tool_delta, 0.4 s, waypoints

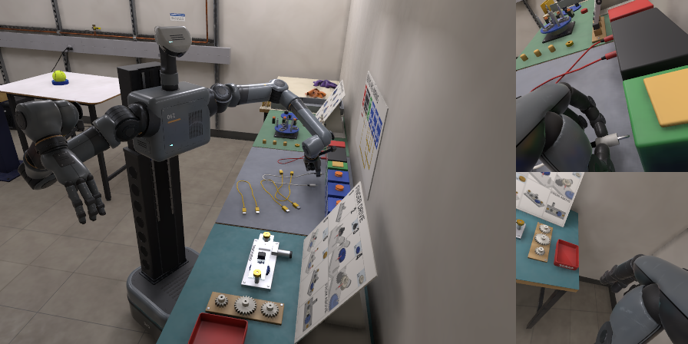R -399 473 711, 0 100 0, 78 0 -63, 96, tips 17 -13 122, 29 106 123, 6 107 125, -18 107 121. L 307 755 1440, 29 96 -2, 13 -6 -99, 1, tips 18 -33 107, 25 -55 109, 6 -45 63, -14 -43 57. Base. Camera 789, 2 46 89, 100 -4 0

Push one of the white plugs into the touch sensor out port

R500500500 L507502501500500500499t503492497i499508495m500500500r500500500 B500500500
